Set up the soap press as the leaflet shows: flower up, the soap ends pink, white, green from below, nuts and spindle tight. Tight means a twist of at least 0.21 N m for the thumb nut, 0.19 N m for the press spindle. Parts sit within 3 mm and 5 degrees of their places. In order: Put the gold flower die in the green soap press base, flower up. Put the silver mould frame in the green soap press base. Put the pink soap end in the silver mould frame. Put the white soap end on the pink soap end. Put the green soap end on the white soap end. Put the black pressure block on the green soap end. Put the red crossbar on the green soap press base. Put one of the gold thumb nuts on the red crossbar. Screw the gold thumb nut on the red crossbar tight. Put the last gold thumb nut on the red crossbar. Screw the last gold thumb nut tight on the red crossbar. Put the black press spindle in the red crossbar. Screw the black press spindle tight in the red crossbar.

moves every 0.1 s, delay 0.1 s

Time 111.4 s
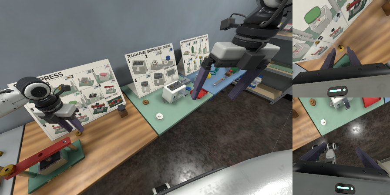C545 R560566315501600500600499504128e621504273 L414619309500600501600500497046e378555243

L498511499
L498514499
L499516499
L499514500
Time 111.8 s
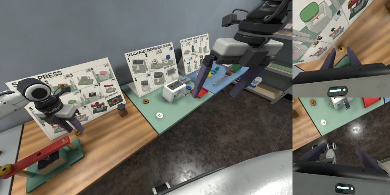C545 R560565316501600500600499504128e621503273 L413623309500600500600500497046e378556242

L500511500
L501507500
hold
hold
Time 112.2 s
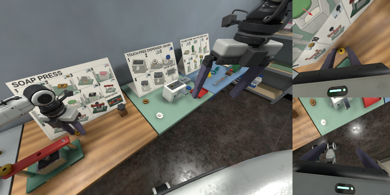C545 R560565315501600500600499504128e621503272 L413627309500600501600500497046e378558242

L500500500500500500460
L499500500500500500460
L499500500500500500460
L500500500500500500460
hold
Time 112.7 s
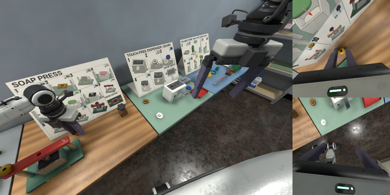C545 R560565315501600500600499504128e621503273 L413627309500600501600500497029e378558242

hold
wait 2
L500490500
L500480498500498500500
L500469494500488500500
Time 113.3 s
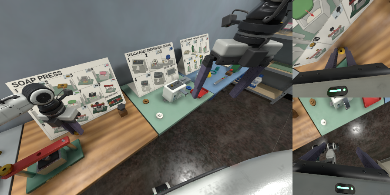C545 R560565315501600500600499504128e621503272 L413623309500600501600500498029e378556241

L501463489500477500500
L503462487500469500500
L504466487499464500500e496486497
L504470488499462499500e497486498
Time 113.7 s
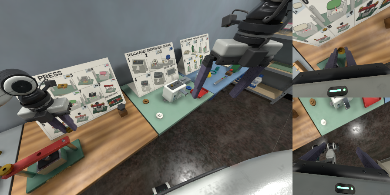C545 R560565315501600500600499504128e621503273 L414607304499600501591500541029e375550239

L504472488499461499500
L505474487499461500500
L506477485499461500500
L508481484500461500500e495486492
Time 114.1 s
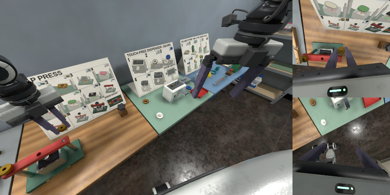C545 R560565315501600500600499504128e621503272 L415595299499600500552500585029e374547238

L510487482500462500500e494484490
L510493481500466499500e496491491
L510498481499472499500
L507505487499483499500
